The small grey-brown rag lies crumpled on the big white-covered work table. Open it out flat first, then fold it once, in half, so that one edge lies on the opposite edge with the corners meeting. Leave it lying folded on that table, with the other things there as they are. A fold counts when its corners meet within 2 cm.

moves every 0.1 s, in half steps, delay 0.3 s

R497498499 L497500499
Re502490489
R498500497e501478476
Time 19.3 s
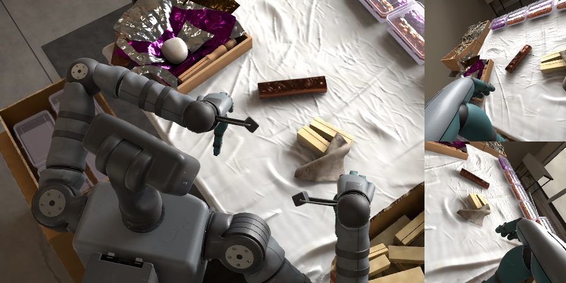C557 R551843427500600500523500597096t515488623i521606624m504606625r487607622l472604602e543841357 L487833473500600500477500403096t515512623i521394624m504394625r487393622l472396602e418783475

R498500497e501468468 L498498497
Re501464468 L498498497
Re500464471
Re499462472
Re499462472
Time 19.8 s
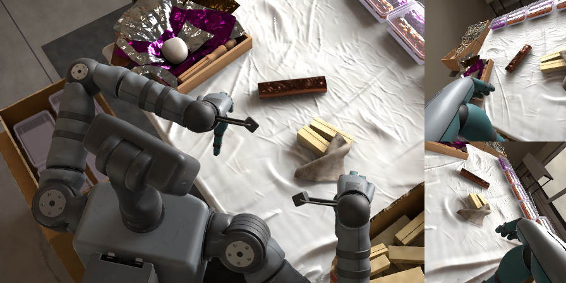C557 R551843427500600500523500597096t515488623i521606624m504606625r487607622l472604602e543837353 L487833473500600500477500403096t515512623i521394624m504394625r487393622l472396602e418783475

Re498462475
Re499472484
hold
hold
R499498498 L497498499
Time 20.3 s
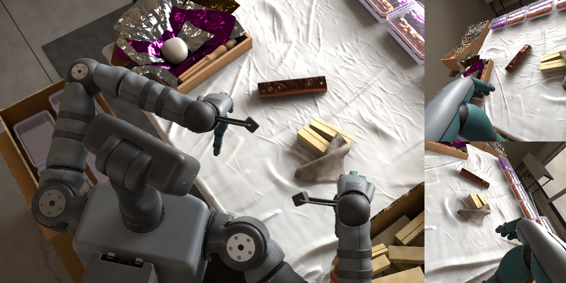C557 R551843427500600500523500597096t515488623i521606624m504606625r487607622l472604602e543827345 L487833473500600500477500403096t515512623i521394624m504394625r487393622l472396602e418783475

R499490498e500490500 L497490499e500492500
R497476499e499474498 L497476499e500476500
R497462499e500460500 L499462498e500462500
R498450497e504456502 L498452497e500454500
R498448497e505456504 L498448497e499454498
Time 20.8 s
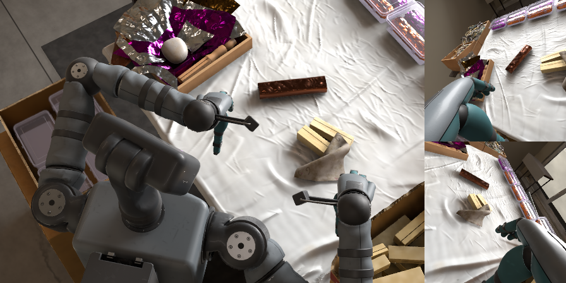C557 R551842427500600500523500597096t515488623i521606624m504606625r487607622l472604602e543824345 L487831473500600500477500403096t515512623i521394624m504394625r487393622l472396602e418782475

R497454499e504460502 L497454499e500458500
R497460499e501460502 L497458499e500460500
R497464499e499460498 L497464499e501462502
R496474498e494464494 L497474499e501468502
hold
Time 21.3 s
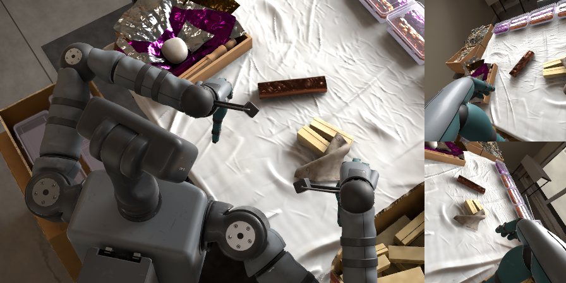C557 R551829427500600500523500597096t515488623i521606624m504606625r487607622l472604602e543813345 L487818473500600500477500403096t515512623i521394624m504394625r487393622l472396602e418770474

R499498498
L498500497
hold
hold
R496504505504496499500t500504501i500497501m500496500r500496500l500497502 L492506505498502494500t500497501i500503501m500504500r500504500l500503502
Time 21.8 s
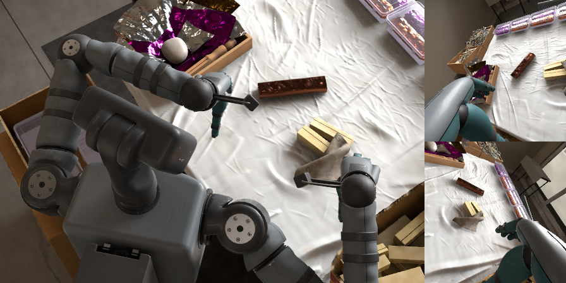C557 R551825427500600500523500597096t515488623i521606624m504606625r487607622l472604602e543806344 L487814473500600500477500403096t515512623i521394624m504394625r487393622l472396602e418764475

R495514515510492501500t500509501i500491501m500491500r500491500l500493504e491522504 L484516515497502488500t500491501i500509501m500509500r500510500l500507504
R492530532516486502500t500511501i500489501m500488500r500488500l500491504e484546513 L471532529491504479500t500488501i500511501m500512500r500512500l500509504
R491546549523480502500t500513500i500488500m500488500r500488500l501491504e479562519 L463546539489508472500t500489500i500512500m500512500r500512500l501510504
R490558564531474504500t500512500i500489500m500488500r500488500l501492503e475560516 L455558549486510464500t500489500i500511500m500512500r500512500l501508503
R488568573537468505500t500512500i500489500m500488500r500488500l500490502 L450564552485510459500t500488500i500511500m500512500r500512500l500509502
R493570577539466505500t500513500i500489500m500488500r500488500l500487501 L449566553484510458500t500487500i500511500m500512500r500512500l500512501
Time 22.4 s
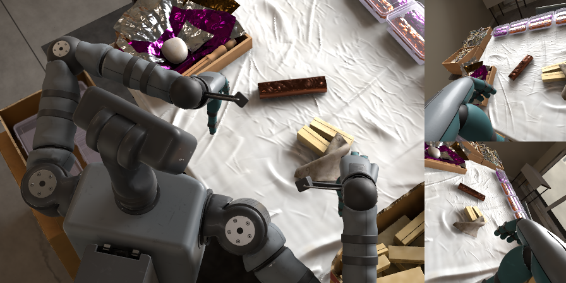C557 R551828431499600507517494598085t515497624i521596626m504597625r488597622l472597606e541811346 L484818477509600496475499403085t515503625i521404626m504403625r488403622l472403606e410768477

R500568577538466504500t500512500i500489500m500488500r500488500l500488500 L450568555484510458500t500489500i500511500m500512500r500512500l500513500
R508566581523470499500t500510500i500488500m500488500r500488500l500489500 L450570555484510458500t500490500i500512500m500512500r500512500l500512500
R514560584506476494500t500509500i500489500m500490500r500495500l500495500 L453566552484510461500t500491500i500513500m500512500r500512500l500511500
R516544571495482492500t500502500i500494500m500495500r500495500l500495500 L462552544488506467500t500490500i500506500m500505500r500505500l500505500
R515528552490488492500t500503500i500497500m500497500r500496500l500496500 L473536535492504474500t500501500r500504500l500504500
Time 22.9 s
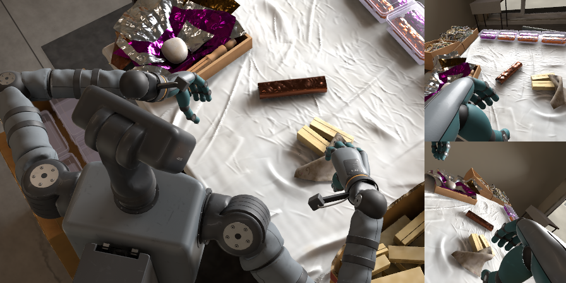C557 R548846452487592536489463592046t515517624i521578626m504578625r488578622l473579609e537825353 L473835491543588480464496407048t515485624i521422626m504422625r488423622l473421609e376790471

R516522542487490492500t500503499i500497499 L477530527493504478500t501491498i500507498m500504499
R517522541487490492500t500500499i500499500r500499500l500499500 L479530526494502480500t500498500i500502500m500503500e497546485
R520526549486488490500t500503500i500498500m500499500 L477534527494504480500t500492498i500504499m500502499e502572477
R526530557482486488500t501511498i500494499m500497499 L477536527493506478500t499502501i500498501m500500501e512580475
R529532562478484485500t500499501i500501500m500501500e496508615 L477536527493506478500t500496500i500502500m500501500
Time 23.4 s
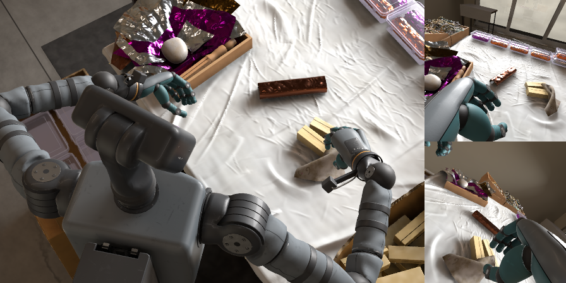C557 R552858471487595529471468590028t515525624i521567625m504568625r488568622l472570609e549825373 L464848502564569467457497410027t515475624i521434625m504433625r488434622l472432609e367797464

R528534561480488487500t500498501m500501500e483510616 L480530520493504483500t501486496i500507498m500504499
R527536556481492489500 L485522514496504486500t500501500i500499500m500499500
R524528540485494491500 L493510507499502491500
R517518522488496493500 L497502499
R510508508494500494500 L499500496500500500500
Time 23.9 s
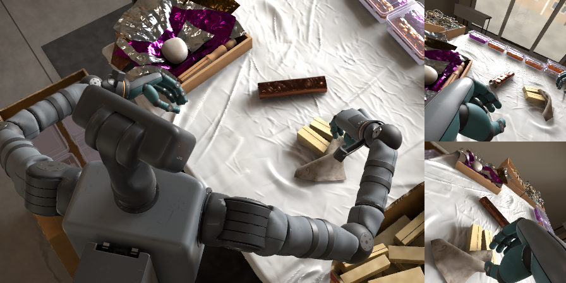C557 R559868486495599510457489590025t515527624i521566625m504567625r488568622l472570609e551825400 L458857509574553460453499412013t516466623i521439625m504436625r488434622l472432609e370816458

L501500497
hold
R501500497500500500500
hold
hold
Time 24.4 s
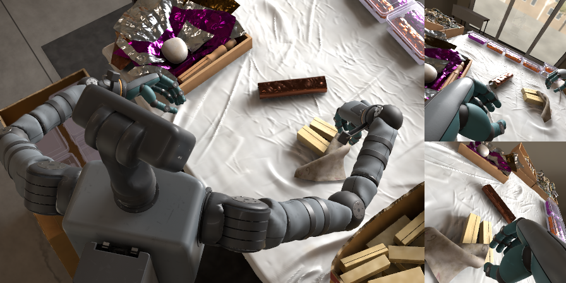C557 R563872492500600500454500589026t515527625i521567625m504567625r488568622l472570609e548822413 L457859510576550459452500412022t515472624i521435625m504434625r488434622l472432609e371818458

hold
hold
R499498496 L501498497
L499496496
R499498496 L499498496
hold
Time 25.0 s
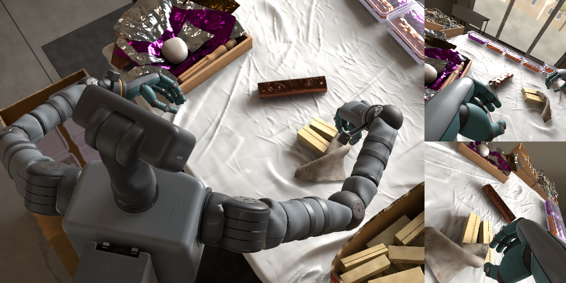C557 R563873492500600500454500589026t515527625i521567625m504567625r488568622l472570609e548822413 L457859511576550459452500412022t515472624i521435625m504434625r488434622l472432609e371818458

hold
hold
R499512498
R499526498 L501498497
R500542500
R502552499
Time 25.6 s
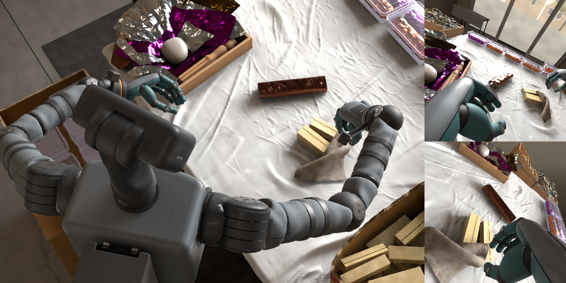C557 R563872492500600500454500589026t515527625i521567625m504567625r488568622l472570609e549822413 L457858510576550459452500412022t515472624i521435625m504434625r488434622l472432609e371818457

R499546498
R499532498
R501514497
hold
hold
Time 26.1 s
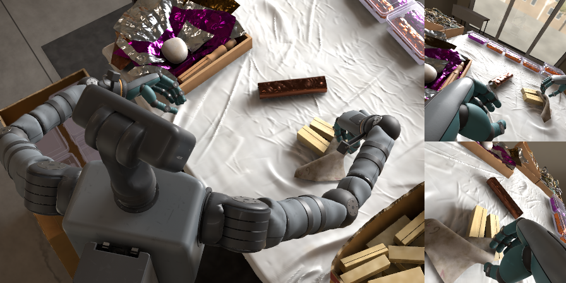C557 R563884492500600500454500589026t515527625i521567625m504567625r488568622l472570609e545824416 L457858510576550459452500412022t515472624i521435625m504434625r488434622l472432609e371818457

Rt500504500i500497500m500497500r500497500l500497500
Rt500506500i500495500m500495500r500495500l500495500
Rt500506500i500495500m500495500r500495500l500495500
Rt500505500i500494500m500495500r500495500l500495500
Rt500505500i500494500m500495500r500495500l500495500
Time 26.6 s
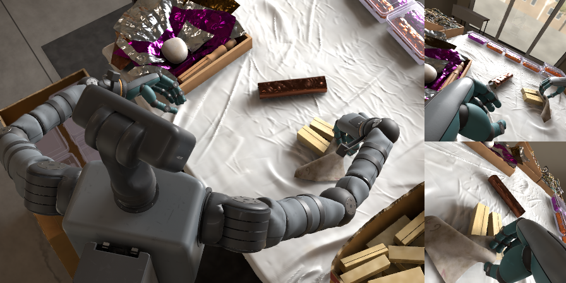C557 R564885492500600500454500589022t515529625i521566626m504566625r488566622l472569609e545824417 L457858510576550459452500412022t515472624i521435625m504434625r488434622l472432609e371818457

R499500498t500505500i500494500m500495500r500495500l500495500
Rt500505500i500494500m500495500r500494500l500494500
Rt500505500i500494500m500495500r500494500l500494500
Rt500505500i500494500m500495500r500494500l501494500
Rt499507500i500493499m500495500r500494500l501494500
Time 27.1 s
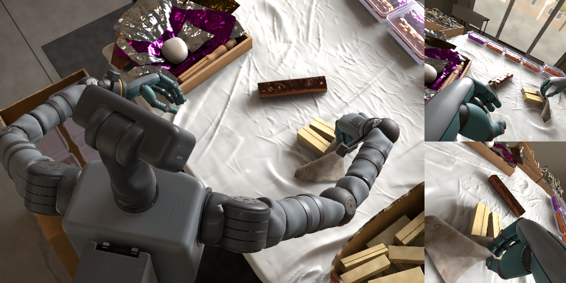C557 R564886492500600500454500589005t515537625i521556626m504557625r488558622l472560609e545824417 L457858510576550459452500412022t515472624i521435625m504434625r488434622l472432609e371818457

Ri500493498m500495500r500494500l500494500
Rt500504499m500494500
Rt501511496i499492497m500496498
Rt501515496i499491497m500496498
hold
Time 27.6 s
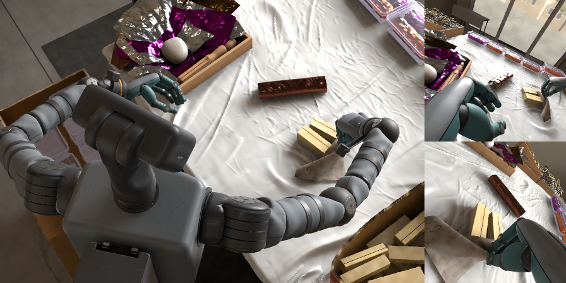C557 R564886492500600500454500589000t514539626i522552626m504551626r487548622l472550610e545824417 L457858510576550459452500412022t515472624i521435625m504434625r488434622l472432609e371818457

Rt501515496
Rm501496498
hold
hold
hold
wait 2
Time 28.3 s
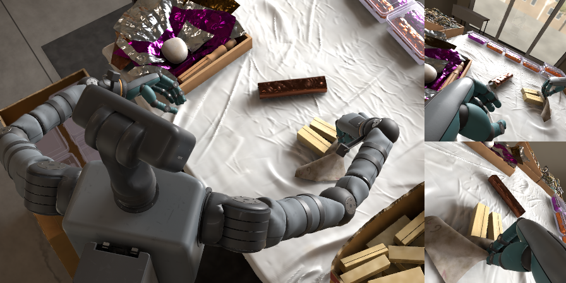C557 R564886492500600500454500589000t515540626i523552626m504550626r487547622l472549609e545824417 L457858510576550459452500412022t515472624i521435625m504434625r488434622l472432609e371818457

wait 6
R499488496
R498474497
R496456498
R492442498
R480438499
R468436502
R453428505
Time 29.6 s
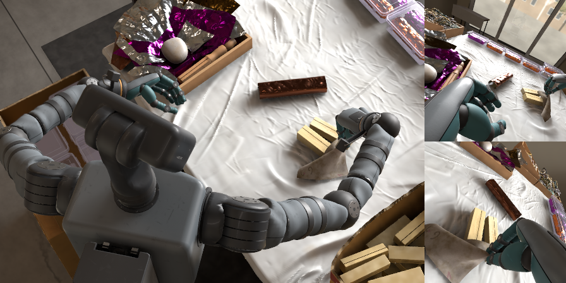C557 R563878492500600500454500589000t515540626i523552626m504550626r487547622l472549609e546824415 L457858510576550459452500412022t515472624i521435625m504434625r488434622l472432609e371818457

R439420506
R431422507
R426426508499500503500
R420432509500506512500
R415442508500514522500
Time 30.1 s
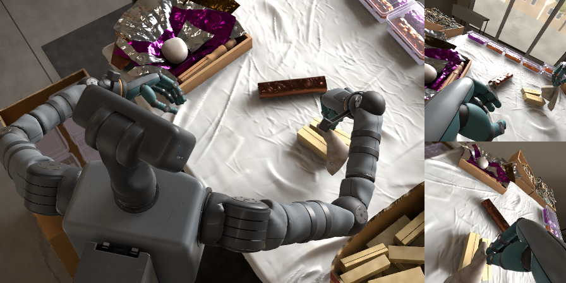C557 R551859494501600500454500589000t515540626i523552626m504550626r487547622l472549609e550822410 L457858510576550458452500412022t515472624i521435625m504434625r488434622l472432609e371818458

R412452508498520530500
R408458510499520532500
R408462510500520533500
R408464510499520532500
R416468507500518529500
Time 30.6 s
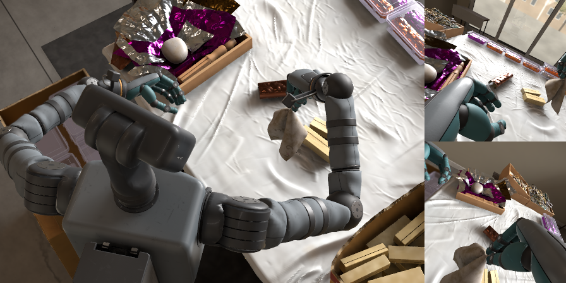C557 R527842496484599500465494593000t515540626i523552626m504550626r487547622l472549609e548822414 L457858510576550458452500412022t515472624i521435625m504434625r488434622l472432609e371818458

R430472506499516524500
R452480503499512517500
R471488500500506512500
R487496499
R496498498499502503500
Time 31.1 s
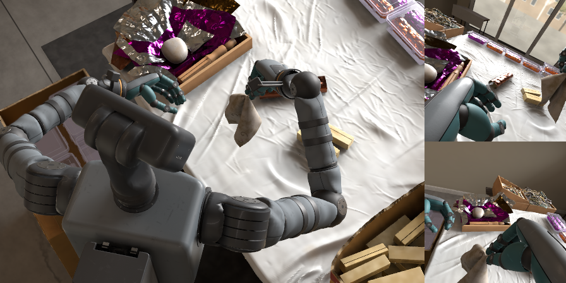C557 R503833499460591505484488598000t515540626i523552626m504550626r487547622l472549609e541828418 L457858510576550459452500412022t515472624i521435625m504434625r488434622l472432609e371818457

hold
hold
R503500498
hold
hold
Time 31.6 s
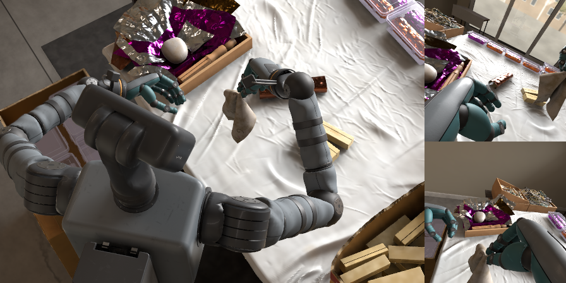C557 R500832500456590506487487598000t515540626i523552626m504550626r487547622l472549609e539829419 L457858510576550459452500412022t515472624i521435625m504434625r488434622l472432609e371818457

hold
hold
hold
hold
hold
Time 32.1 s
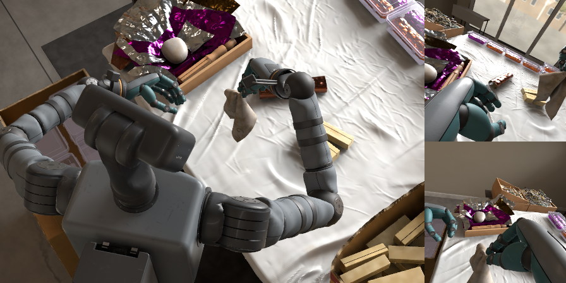C557 R500832500456590505487487598000t515540626i523552626m504550626r487547622l472549609e539829419 L457858510576550459452500412022t515472624i521435625m504434625r488434622l472432609e371818457

hold
hold
hold
hold
hold
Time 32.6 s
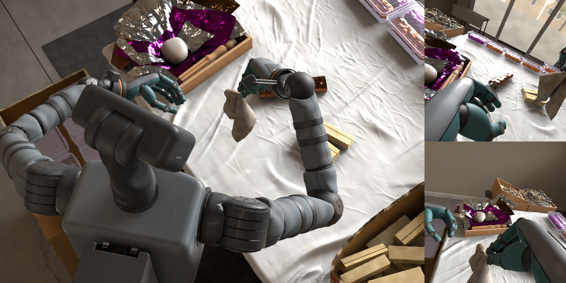C557 R500832500456590505487487598000t515540626i523552626m504550626r487547622l472549609e539829419 L457858510576550459452500412022t515472624i521435625m504434625r488434622l472432609e371818457

hold
hold
hold
hold
hold
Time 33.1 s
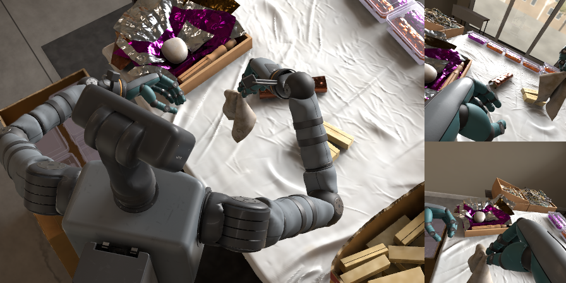C557 R500832500456590505487487598000t515540626i523552626m504550626r487547622l472549609e539829419 L457858510576550459452500412022t515472624i521435625m504434625r488434622l472432609e371818457

hold
hold
hold
hold
hold
